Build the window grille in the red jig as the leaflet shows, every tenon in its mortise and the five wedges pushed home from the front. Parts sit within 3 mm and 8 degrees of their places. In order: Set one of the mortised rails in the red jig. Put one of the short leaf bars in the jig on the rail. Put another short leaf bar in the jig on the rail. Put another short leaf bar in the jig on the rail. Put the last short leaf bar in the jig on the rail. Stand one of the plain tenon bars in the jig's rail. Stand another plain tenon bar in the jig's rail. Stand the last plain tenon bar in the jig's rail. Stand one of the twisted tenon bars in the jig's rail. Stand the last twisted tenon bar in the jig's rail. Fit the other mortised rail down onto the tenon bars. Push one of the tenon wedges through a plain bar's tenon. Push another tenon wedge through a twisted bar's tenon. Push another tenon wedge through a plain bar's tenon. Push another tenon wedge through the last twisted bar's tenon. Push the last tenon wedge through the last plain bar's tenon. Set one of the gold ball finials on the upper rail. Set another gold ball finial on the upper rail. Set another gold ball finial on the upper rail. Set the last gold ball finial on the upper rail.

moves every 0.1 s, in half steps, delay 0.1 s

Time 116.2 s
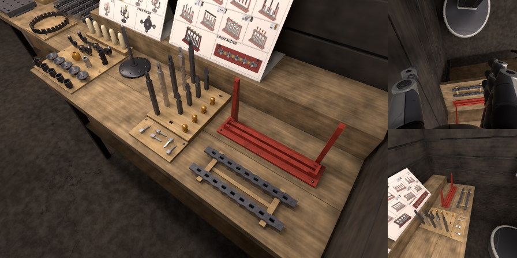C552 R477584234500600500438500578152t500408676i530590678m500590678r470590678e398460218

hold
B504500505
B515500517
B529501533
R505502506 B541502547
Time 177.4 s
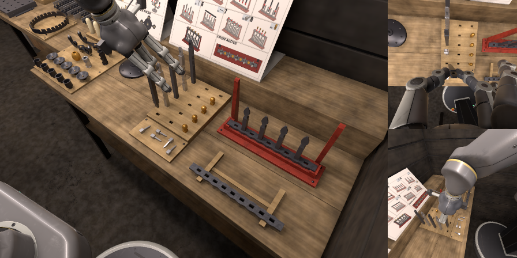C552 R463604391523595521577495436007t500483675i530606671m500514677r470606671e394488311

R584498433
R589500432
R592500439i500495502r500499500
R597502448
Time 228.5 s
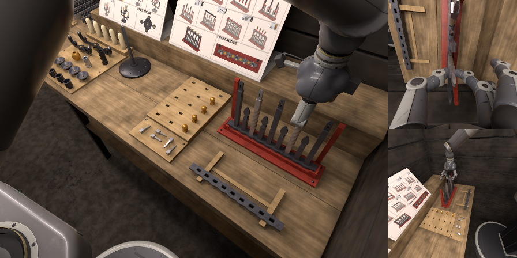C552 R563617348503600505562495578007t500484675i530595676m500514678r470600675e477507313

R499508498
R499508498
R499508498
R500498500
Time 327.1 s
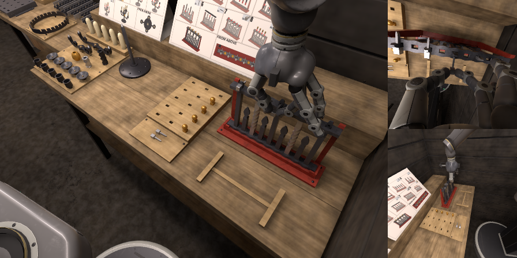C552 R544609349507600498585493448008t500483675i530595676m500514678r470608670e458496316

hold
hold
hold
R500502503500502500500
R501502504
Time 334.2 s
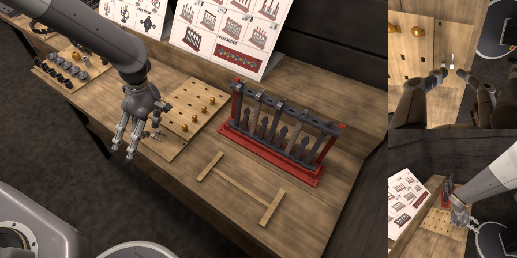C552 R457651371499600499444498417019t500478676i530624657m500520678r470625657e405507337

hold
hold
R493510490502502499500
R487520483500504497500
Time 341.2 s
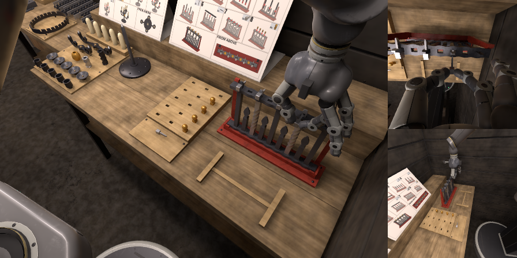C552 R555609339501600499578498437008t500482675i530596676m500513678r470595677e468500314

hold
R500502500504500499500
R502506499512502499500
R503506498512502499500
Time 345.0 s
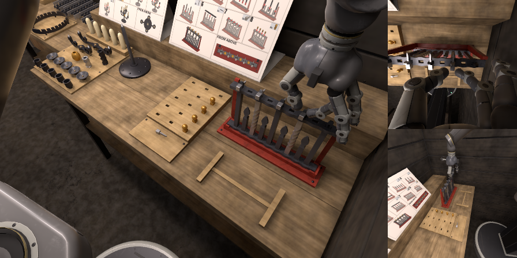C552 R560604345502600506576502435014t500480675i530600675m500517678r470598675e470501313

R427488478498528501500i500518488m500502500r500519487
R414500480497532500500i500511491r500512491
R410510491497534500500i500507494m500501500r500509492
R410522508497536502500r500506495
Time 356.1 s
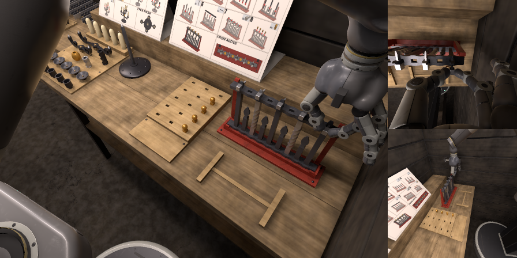C552 R570610334506600498576495435007t500483676i530596676m500514678r470595675e476506313

R506500508
R506500508
R506500508
R506500508
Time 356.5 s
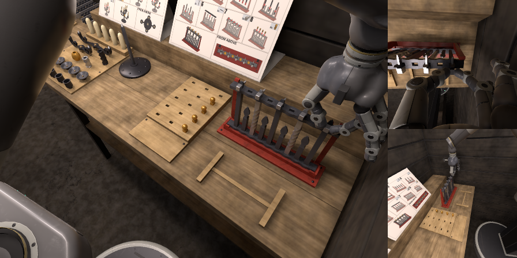C552 R572610336506600498576495435007t500483676i530596676m500514678r470595675e477508314

R505500506
hold
hold
Rt500503499m500495498
R501498502t500499500m500499500
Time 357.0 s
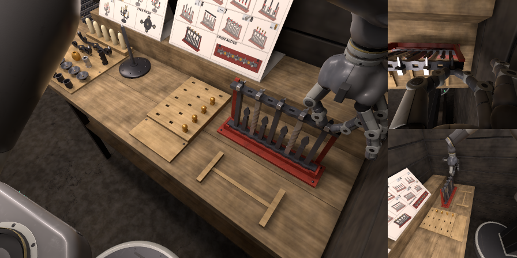C552 R573610336506600498576495435007t500483675i530596676m500514678r470595675e478509314

Rt500498500m500502500
R501494502t500497500m500503500
R501484502t500496500m500504500
R498474501500502500500t500500499i500502499m500501500r500502499
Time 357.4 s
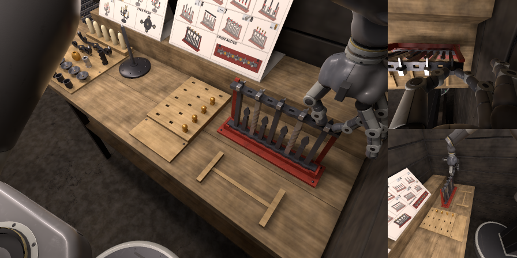C552 R573609337506600499576495435012t500481676i530596676m500516678r470595675e478508314

R489466506500504500500t500492500i500515492m500508500r500514493
R477466513500506500500t500494500i500517490r500517491
R451476528498514501500t500494501i500516490r500520488
R428486540498522501500i500514490r500517488
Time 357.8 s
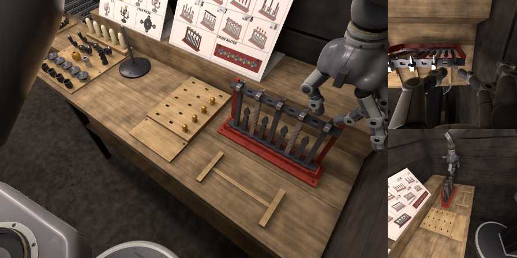C552 R569602339506600498573495432025t500475676i530609669m500523678r470609669e475505314

R413492551498526501500t500498500i500513490r500512491
R407490554498526501500i500510492r500507494
R407492554498526501500r500504497
R406494552498528501500
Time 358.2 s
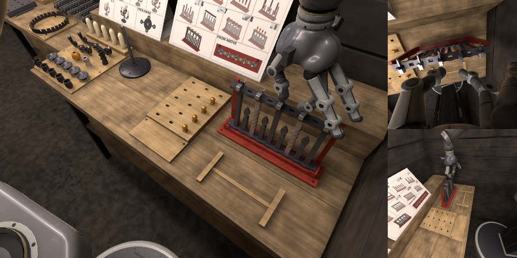C552 R550600350505600497559494419028t500473676i530623659m500525678r470623659e461499318

R406492552500528503500i500501499
R406492552500526503500
R408492551498526501500
R409492552498526501500
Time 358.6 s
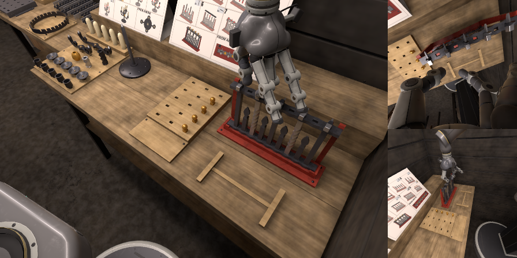C552 R529598361504600496540495409029t500473676i530624657m500525678r470625657e446494320

R411494551500526503500
R411498545500528503500
R410512544500530503500
R412530540500530503500
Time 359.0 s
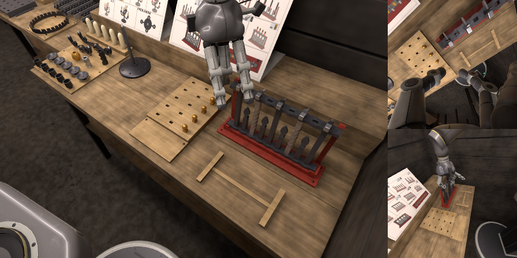C552 R509597371502600495519495402029t500473676i530624657m500525678r470625657e434492322

R421556525498530501500
R433576508500528500500
R443586498501526502500
R449588496501524502500
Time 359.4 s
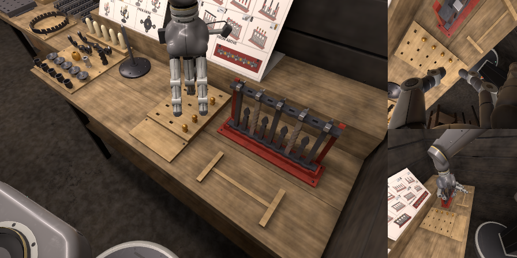C552 R493611375500600495497495400029t500473676i530624657m500525678r470625657e424494326

R463590498501518502500
R476588498500512500500
R489586499
R496582501
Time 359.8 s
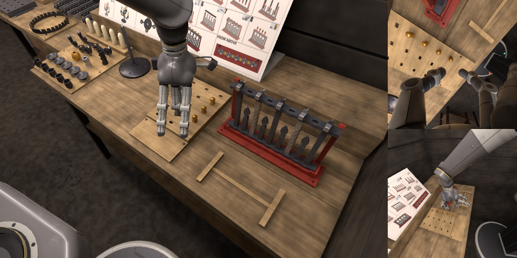C552 R485631375499600494484494401029t500473676i530624657m500525678r470625657e421501333

R500566500503500500500
R503548500
R502528499
R499516498
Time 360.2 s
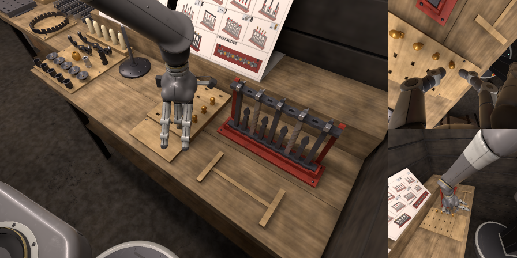C552 R485644375499600495484495401029t500473676i530624657m500525678r470625657e424509339

hold
hold
hold
hold
R500516497500504500500
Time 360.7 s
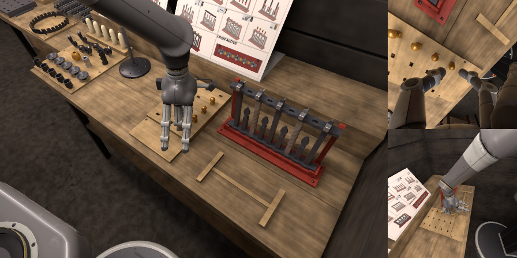C552 R485646375499600495484495401029t500473676i530624657m500525678r470625657e424510340

R499532496
R499536498502502499500
R498528501t500504500m500496500
R498516501m500495500
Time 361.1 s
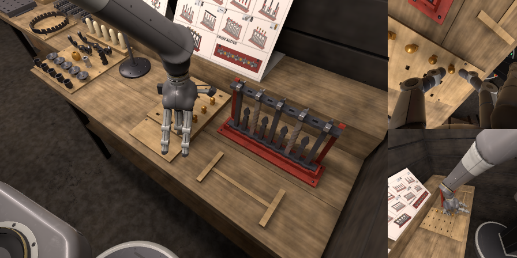C552 R485651374499600496482496402029t500473676i530624657m500525678r470625657e425513342

R502506499t500504500m500495500
R502504499t500504500m500495500
Rt500504500m500495500
Rt500504500m500495500
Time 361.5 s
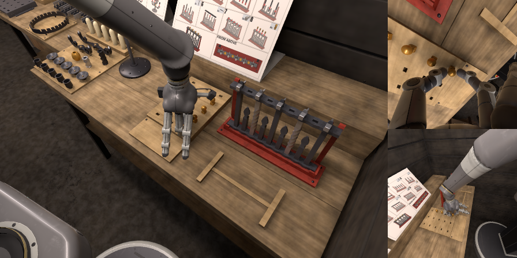C552 R485653375499600496482496402020t500477676i530624657m500520678r470625657e426514343

Rt500499500m500499500
Rt500503499i500498501m500493497r500499501
Rt500508497i500493506m500486494r500495504
R500498500t500512495i500493506m500482492r500493506
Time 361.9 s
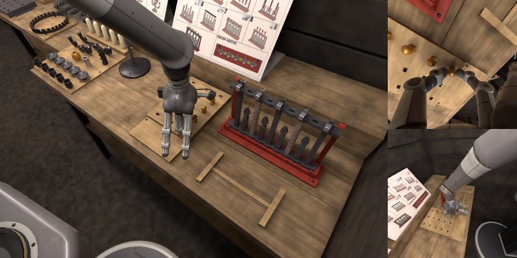C552 R485654375499600496482496402016t500478676i530623658m500517678r470624657e426514343

R502486499i500492506m500484494r500493506
R502470499i500492506m500484494r500492506
R499454498t500511496i500492506r500492506
R499438498i500492505r500492506
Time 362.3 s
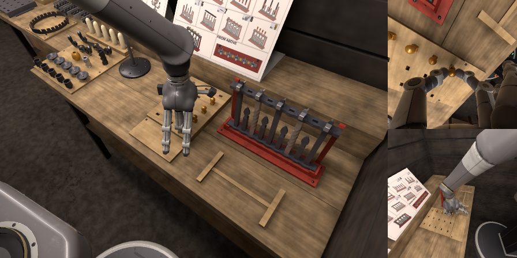C552 R485649374499600496482496402014t500479675i530614666m500516678r470615665e425512342

R500418500i500492505r500492505
R504404502i500492505r500492505
R511398504i500492505r500495503
R518398507i500492504r500494503
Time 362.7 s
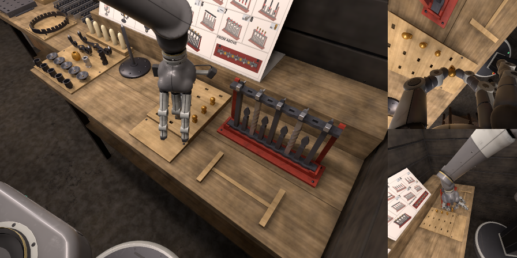C552 R486631374500600497482497402014t500479675i530605672m500516678r470606671e421503334

R529400508
R536402508
R539404508i500496501r500495502
R542408508498498501500
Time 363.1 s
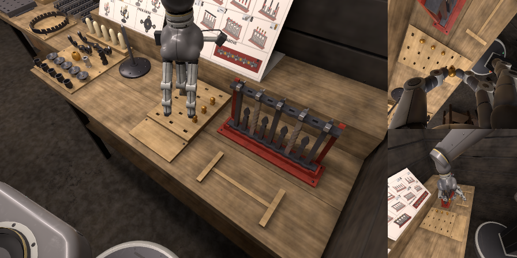C552 R491611376500600497482497402014t500479675i530598675m500516678r470601674e421495327

R556418505r500495502
R574432498
R590460489
R600482486500498500500
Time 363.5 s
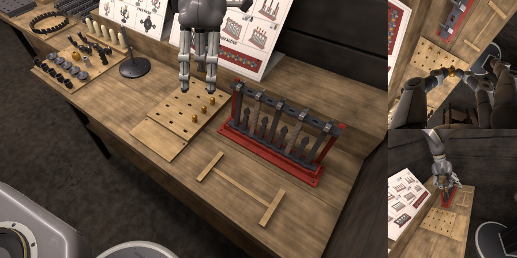C552 R505592376499600496483496402014t500479675i530594676m500516678r470596676e427494324

R605496485
R603504486
R583522487503498500500
R559536488
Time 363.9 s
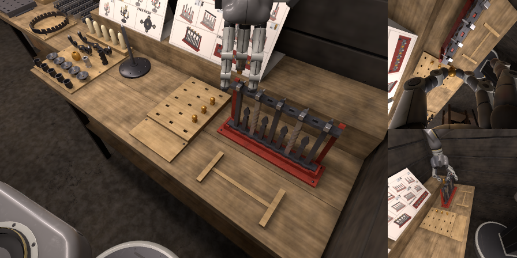C552 R528592373499600495484495401013t500479675i530594676m500516678r470595676e442500329

R530542492502500499500
R508540497
R500528500
R500516497
